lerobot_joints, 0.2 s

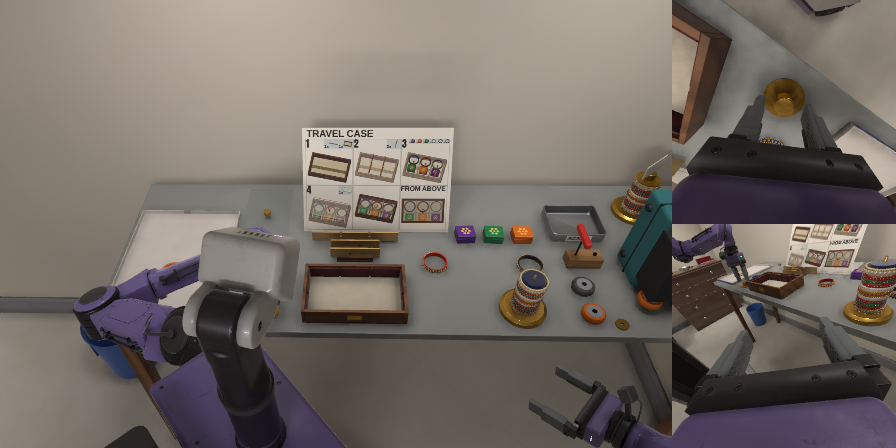R joints 82 45 73 59 152 92 -138, 583 -179 877, -8 97 -21, 100 8 0, 94. L joints 127 124 47 135 -71 -120 128, 293 427 803, 0 0 -100, -94 33 0, 52. Torso joints 671. Base. Camera -44 -296 1858, 44 55 -71, 77 -64 -2
{"right_j1.pos": 81.9, "right_j2.pos": 44.7, "right_j3.pos": 72.8, "right_j4.pos": 59.5, "right_j5.pos": 152.0, "right_j6.pos": 91.6, "right_j7.pos": -137.9, "right_grip.pos": 100, "left_j1.pos": 127.2, "left_j2.pos": 124.0, "left_j3.pos": 47.2, "left_j4.pos": 134.8, "left_j5.pos": -70.7, "left_j6.pos": -119.6, "left_j7.pos": 128.3, "left_grip.pos": 56, "t1.pos": 670.9, "forward.pos": 0.0, "left.pos": 0.0, "turn_left.pos": 0.0}

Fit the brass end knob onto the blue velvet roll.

{"right_j1.pos": 81.9, "right_j2.pos": 44.7, "right_j3.pos": 72.8, "right_j4.pos": 59.5, "right_j5.pos": 152.0, "right_j6.pos": 91.6, "right_j7.pos": -137.9, "right_grip.pos": 100, "left_j1.pos": 127.4, "left_j2.pos": 124.2, "left_j3.pos": 46.3, "left_j4.pos": 134.5, "left_j5.pos": -71.8, "left_j6.pos": -118.8, "left_j7.pos": 127.7, "left_grip.pos": 52, "t1.pos": 670.9, "forward.pos": 0.0, "left.pos": 0.0, "turn_left.pos": 0.0}
